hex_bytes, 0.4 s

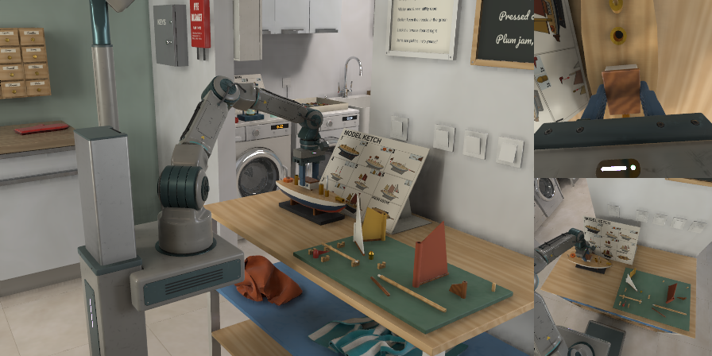R 146 555 1860, -1 100 0, -81 -1 -58, 45. Camera 671, 0 28 96, 100 0 0

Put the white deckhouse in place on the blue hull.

8098078377F5805821AF1
